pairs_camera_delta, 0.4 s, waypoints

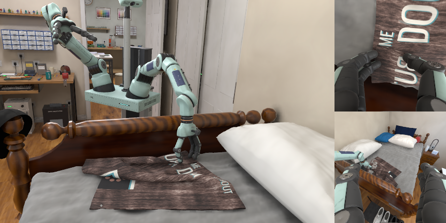R -432 -344 1176, 61 61 -50, -73 19 -66, 152, tips 0 -92 177, 15 91 178, -15 91 178. L 98 226 1245, 2 99 17, -74 13 -66, 62, tips 0 45 177, 15 -42 178, -15 -38 177. Camera 1526, 5 -95 -32

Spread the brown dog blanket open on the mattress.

R: position x=+1 y=+0 z=+0 thumb thumb_x=+0 thumb_y=+0 thumb_z=+0 index index_x=+0 index_y=-1 index_z=+0 middle middle_x=+0 middle_y=+0 middle_z=+0 | L: position x=+61 y=-5 z=+29 rotation rx=-0.1 ry=+0.1 rz=+0.0 grip=+5 thumb thumb_x=+0 thumb_y=+0 thumb_z=+0 index index_x=+0 index_y=-1 index_z=+0 middle middle_x=+0 middle_y=-11 middle_z=+1
